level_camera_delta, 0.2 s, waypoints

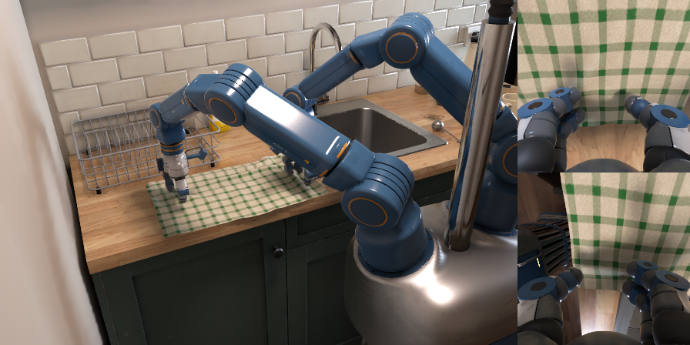R 88 636 1151, 1 100 -2, -40 2 92, 50, tips 0 -37 116, 15 36 117, -15 36 118. L -249 647 1106, 0 100 0, 40 0 -92, 50, tips 0 37 116, 16 -36 117, -15 -35 117. Camera 1604, -2 48 88, 100 5 0

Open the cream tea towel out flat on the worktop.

R485503507503500501499t500500500i500500501m500500500 L500500468502500501499t500500500i500501500m500500500
